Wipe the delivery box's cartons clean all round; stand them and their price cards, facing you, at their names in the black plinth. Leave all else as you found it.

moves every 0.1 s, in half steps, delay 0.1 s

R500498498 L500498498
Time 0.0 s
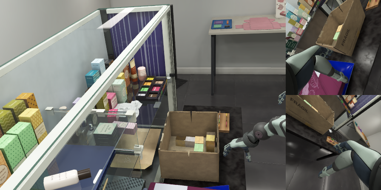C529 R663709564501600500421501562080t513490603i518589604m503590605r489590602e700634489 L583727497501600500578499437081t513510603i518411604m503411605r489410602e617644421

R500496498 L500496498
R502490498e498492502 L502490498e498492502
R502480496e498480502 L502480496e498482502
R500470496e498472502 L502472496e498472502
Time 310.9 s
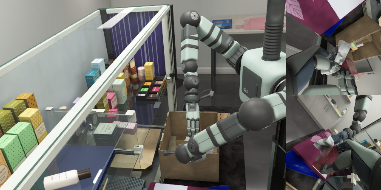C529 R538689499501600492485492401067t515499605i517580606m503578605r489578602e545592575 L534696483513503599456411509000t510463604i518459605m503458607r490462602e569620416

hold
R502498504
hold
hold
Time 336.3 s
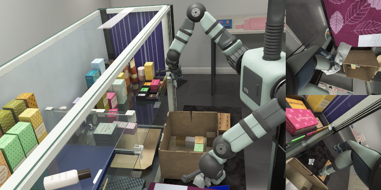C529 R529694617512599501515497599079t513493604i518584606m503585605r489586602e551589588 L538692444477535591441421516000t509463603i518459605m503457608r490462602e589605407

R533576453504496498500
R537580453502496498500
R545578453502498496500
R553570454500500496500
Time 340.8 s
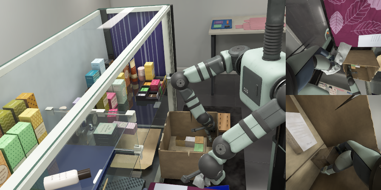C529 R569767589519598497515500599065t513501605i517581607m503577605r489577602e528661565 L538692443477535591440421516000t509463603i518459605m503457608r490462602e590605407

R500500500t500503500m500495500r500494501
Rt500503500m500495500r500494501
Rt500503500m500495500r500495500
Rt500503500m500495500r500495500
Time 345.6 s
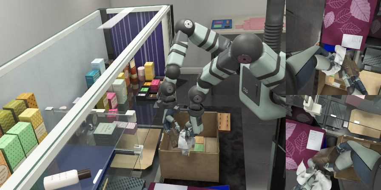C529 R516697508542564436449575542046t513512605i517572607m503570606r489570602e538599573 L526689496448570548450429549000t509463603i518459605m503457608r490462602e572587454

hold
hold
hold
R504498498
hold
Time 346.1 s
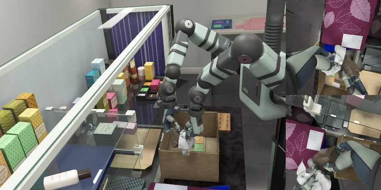C529 R516697507542564436449575542046t513512605i517572607m503570606r489570602e538599572 L526689496448570548450429549000t509463603i518459605m503457608r490462602e572587454

hold
hold
R502500500
hold
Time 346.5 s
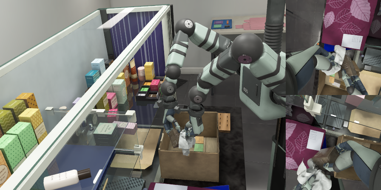C529 R516697507542564436449575542046t513512605i517572607m503570606r489570602e538599572 L526689496448570548450429549000t509463603i518459605m503457608r490462602e572587454

L500500500
L498502502500500498500
L498506502500502498500
L496508502500504498500
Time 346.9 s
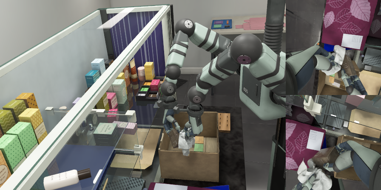C529 R516697507542564436449575542046t513512605i517572607m503570606r489570602e538599572 L525690496449571548449429550000t509463603i518459605m503457608r490462602e571587454

L496506504500502498500
L496506504500502498500
L498506502500502498500
L498506502500502498500
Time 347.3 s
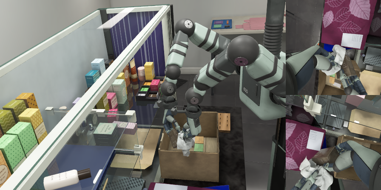C529 R516697507542564436449575542046t513512605i517572607m503570606r489570602e538599572 L524692497451572549449430551000t509463603i518459605m503457608r490462602e569589455

Rt503530492i500490499m500483497r500496500 L496506502500502498500
L496506502500502498500
L496506502500502498500
L496506504500502498500
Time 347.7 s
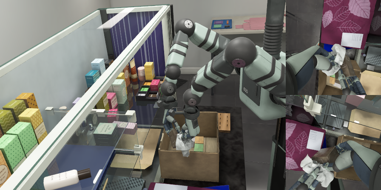C529 R516697507542564436449575542045t515513605i517572607m502569606r489569602e538599572 L523694498453573550449431552000t509463603i518459605m503457608r490462602e568590456

Rt500531491i500489499m501482496r501496499 L496506504500504498500
L496506502500504498500
L496506502
L506496500
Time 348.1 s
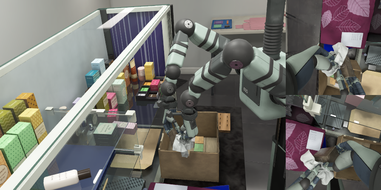C529 R516698508542565436449575543045t515513605i517573606m502570606r489569602e538599572 L522695498455574551449432553000t509463603i518459605m503457608r490462602e566592457

L506494500500498502500
L504498500
hold
hold
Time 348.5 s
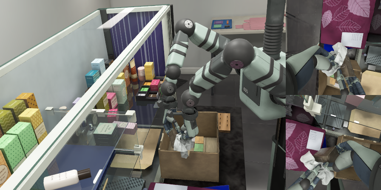C529 R516697507542565436449575543045t515513605i517572606m502570606r490569602e538599572 L522694498454573550449432552000t509463603i518459605m503457608r490462602e567591457

hold
hold
hold
hold
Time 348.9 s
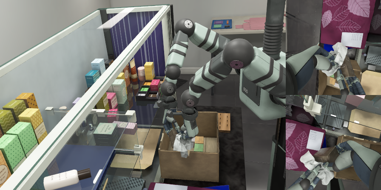C529 R516697507542565436449575543045t515513605i517572606m502570606r490569602e538599572 L522694498454573550449432552000t509463603i518459605m503457608r490462602e567591457

hold
R502498500
hold
hold
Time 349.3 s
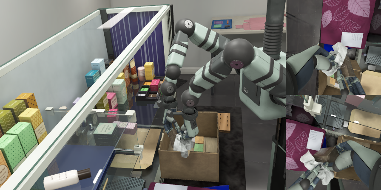C529 R516697507542564436449575542045t515513605i517572606m502570606r490569602e538599572 L522694498454573550449432552000t509463603i518459605m503457608r490462602e567591457

L487502487502502498500
L476504478502504496500
L495508488
L525512506500502500500
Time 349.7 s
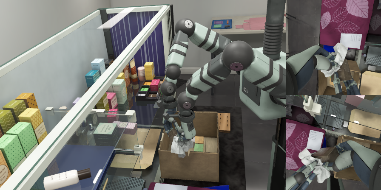C529 R516698507542565436449575543045t516513605i517572606m502570606r490569602e538599572 L519695495457574552448433553000t509463603i518459605m503457608r490462602e566593455

L541514515
L539512513
L510504501
L479496489
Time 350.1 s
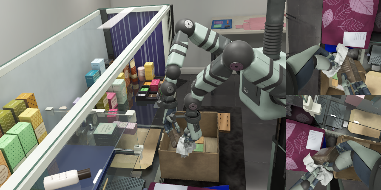C529 R516697508542565436449575543045t515513605i517572606m502570606r490569602e538599572 L525697497457574552449433553000t509463603i518459605m503457608r490462602e566592455

L463492483
L467492482
L494496498
L523502518
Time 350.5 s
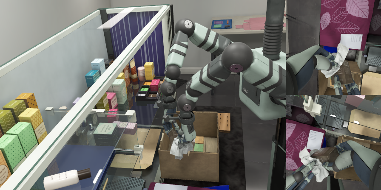C529 R516698507542565436449575543045t516513605i517572606m502570606r490569602e538599572 L520696494457574552448433553000t509463603i518459605m503457608r490462602e566593455

L538502527
L534502526
L505498510
L476492496
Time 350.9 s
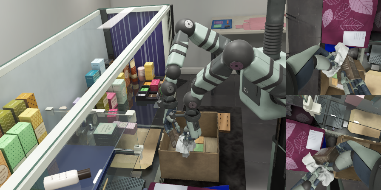C529 R516697508542565436449575543045t515513605i517572606m502570606r490569602e538599572 L525696499457574552449433553000t509463603i518459605m503457608r490462602e566592456

L463488489
L465486485
L487478483
R506498500498496502500 L509470483502500498500
